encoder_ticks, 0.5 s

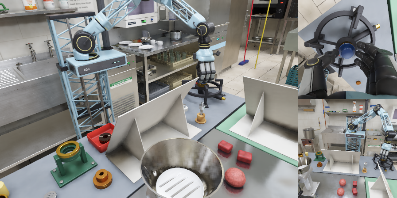R joints -71 52 -46 89 39 54 41, 634 489 126, 7 -3 -100, 89 -44 8, 50, tips 0 -38 176, 30 35 178, 0 35 178, -30 35 178. Torso joints 579. Camera 1333 -410 587, -72 50 -48, 59 80 -5
1242,2641,1527,3057,2488,2661,2516,50,0,-38,176,30,35,178,0,35,178,-30,35,178,579

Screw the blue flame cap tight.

1336,2574,1678,3082,2391,2583,1994,49,0,-38,176,30,35,178,0,35,178,-30,35,178,580
